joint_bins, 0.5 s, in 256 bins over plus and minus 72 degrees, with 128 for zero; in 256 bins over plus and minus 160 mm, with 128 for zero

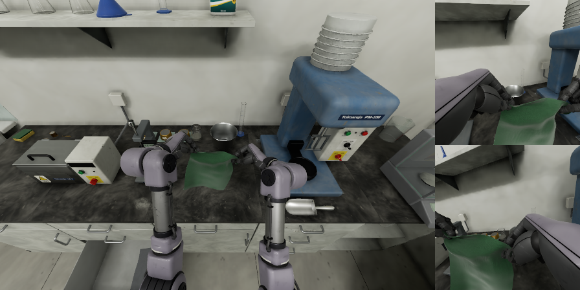R joints 32 -12 100 22 -74 26, 656 -63 1123, 20 75 -63, 98 -11 18, 0, tips 13 40 124, 21 50 125, 5 46 125, -12 43 55, -28 40 51. L joints 38 -16 102 9 -83 18, 657 81 1168, 25 -56 -79, -96 -6 -26, 0, tips 11 -48 124, 21 -49 125, 5 -55 127, -12 -43 55, -28 -40 51. Torso joints 510. Base. Head 0 46. Camera 241 0 1625, 70 0 -72, 0 -100 0

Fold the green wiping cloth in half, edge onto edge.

132 126 143 122 104 124 0 128 128 128 128 128 128 128 128 128 128 128 128 128 128 128 123 129 140 138 117 132 0 128 128 128 128 128 128 128 128 128 128 128 128 128 128 128 128 128 128 128 128 128
